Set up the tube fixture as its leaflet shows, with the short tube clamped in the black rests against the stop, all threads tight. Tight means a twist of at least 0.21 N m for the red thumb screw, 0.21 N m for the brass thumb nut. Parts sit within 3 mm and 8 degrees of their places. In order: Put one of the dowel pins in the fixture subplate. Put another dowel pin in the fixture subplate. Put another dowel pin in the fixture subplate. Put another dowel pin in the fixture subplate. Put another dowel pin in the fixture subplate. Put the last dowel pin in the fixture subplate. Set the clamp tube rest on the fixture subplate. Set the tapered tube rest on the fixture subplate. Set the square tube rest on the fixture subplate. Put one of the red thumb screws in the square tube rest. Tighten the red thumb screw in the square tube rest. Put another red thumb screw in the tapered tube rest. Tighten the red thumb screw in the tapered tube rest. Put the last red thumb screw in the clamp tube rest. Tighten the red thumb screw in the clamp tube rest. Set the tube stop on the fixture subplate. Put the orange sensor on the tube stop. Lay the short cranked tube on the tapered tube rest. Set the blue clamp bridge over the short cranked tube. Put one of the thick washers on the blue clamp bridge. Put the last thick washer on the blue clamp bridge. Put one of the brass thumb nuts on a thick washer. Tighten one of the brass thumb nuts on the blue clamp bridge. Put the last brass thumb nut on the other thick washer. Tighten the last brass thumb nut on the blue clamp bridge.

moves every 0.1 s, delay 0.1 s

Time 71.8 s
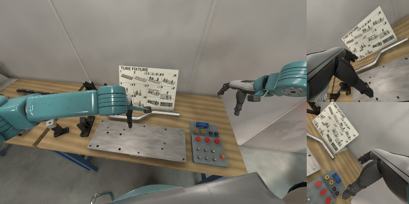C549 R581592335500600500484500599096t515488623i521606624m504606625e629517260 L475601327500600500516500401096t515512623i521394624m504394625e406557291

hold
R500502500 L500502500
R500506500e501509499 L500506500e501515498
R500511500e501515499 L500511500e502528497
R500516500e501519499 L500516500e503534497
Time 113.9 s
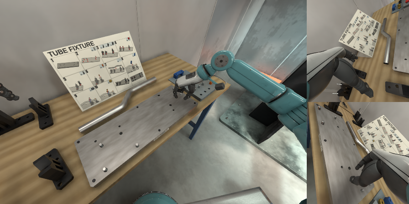C549 R536599352497600500403498525014t515527624i515568625m507544574e605565295 L398559298500600500499500400096t515512623i521394624m504394625e365534212

R536504539500505499500
R536505539501505498500
R534506538501505498500
R529508532500504499500
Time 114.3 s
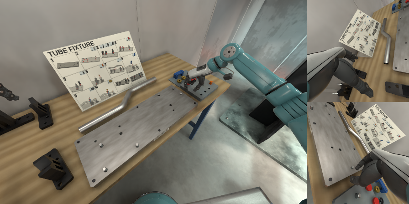C549 R552601368498600500405499532014t515527624i515568625m507544574e602563299 L398559298500600500499500400096t515512623i521394624m504394625e365534212

R522510524500503499500
R512507514501502499500
hold
hold
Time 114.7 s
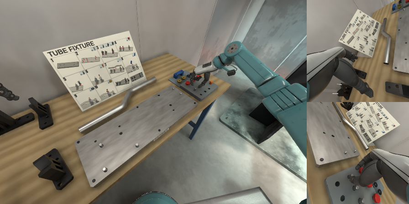C549 R562604379499600499407499536014t515527624i515568625m507544574e595561304 L398559298500600500499500400096t515512623i521394624m504394625e365534212

hold
R500507500500500499500
R499513501500501498500t500502500i500497500
R499515501t500504500i500495500
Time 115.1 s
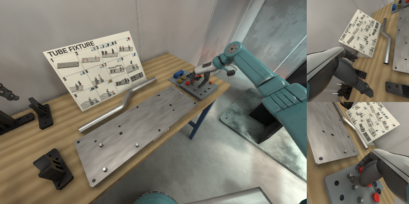C549 R562606379500600500407500536014t515527624i515568625m507544574e595562304 L398559298500600500499500400096t515512623i521394624m504394625e365534212

R500514500i500495500
R500509500t500504500i500495500
R500503500t500503500i500495500
Rt500503500i501494500
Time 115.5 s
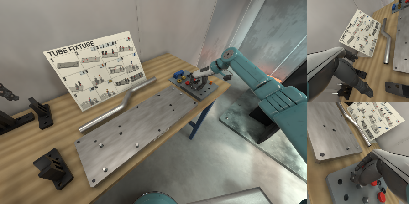C549 R562611379501600500407501537007t515531624i515562626m507544574e594563304 L398559298500600500499500400096t515512623i521394624m504394625e365534212

Rt500503500i501494500
Rt500504500i501494500
Rt500501500i500498499
Rt500504499i501494498m500500499
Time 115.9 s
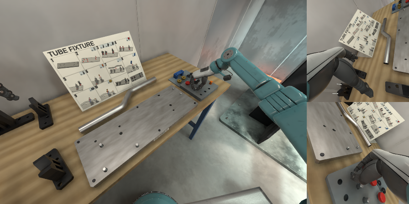C549 R562611379501600500407501537002t515533624i516557626m507544574e594563304 L398559298500600500499500400096t515512623i521394624m504394625e365534212

Rt501509497i502491496m500500497
R500498500t501510496i502490496e503496500
R499489499t501511497i502489496m500500497
R495479496m500500497
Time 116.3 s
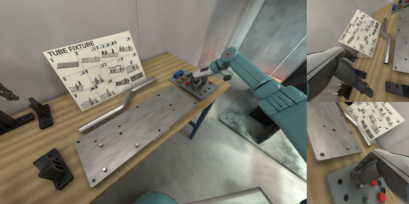C549 R562611379501600500407501537001t516534624i517556625m507544571e594562304 L398559298500600500499500400096t515512623i521394624m504394625e365534212

R482477487m500500497
R468480477m500500497
R460487471
R458492470i501489496m500500497
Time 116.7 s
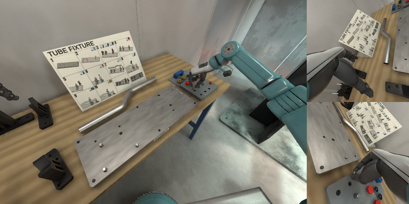C549 R552601372501600500407501537001t516534624i517556626m507544567e600562300 L398559298500600500499500400096t515512623i521394624m504394625e365534212

R458495469
R458496469m500500497
R458497470e497503500
R458498470e494503503
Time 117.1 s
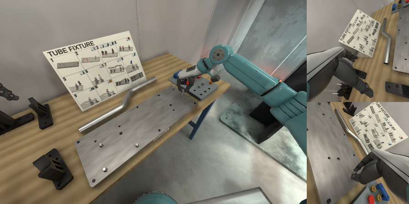C549 R536599361501600500407501537001t516534624i517556625m507544565e601564299 L398559298500600500499500400096t515512623i521394624m504394625e365534212

R457498470m500501499e490505505
R457500469
R458500469499499501500
R458501469
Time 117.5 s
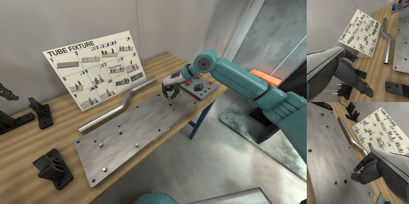C549 R517598348501600500407501537001t516534624i517556625m507545563e597566301 L398559298500600500499500400096t515512623i521394624m504394625e365534212

R458501470
R457501470
R457502469
R458502469
